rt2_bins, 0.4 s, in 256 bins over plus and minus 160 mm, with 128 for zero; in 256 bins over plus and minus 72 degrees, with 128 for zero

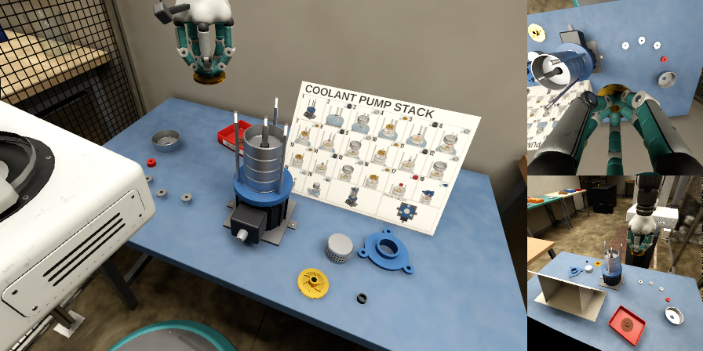R 487 62 350, 0 1 -100, 81 58 1, 12, tips 0 -13 146, 13 -5 146, 9 12 146, -9 11 146, -13 -4 146. Base. Camera 34 -304 584, 66 33 -68, 48 -88 3

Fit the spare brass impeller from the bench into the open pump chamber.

0 116 56 135 128 128 123 255 128 128 128 128 128 128 128 128 128 128 128 128 128 128 128 128 128 128
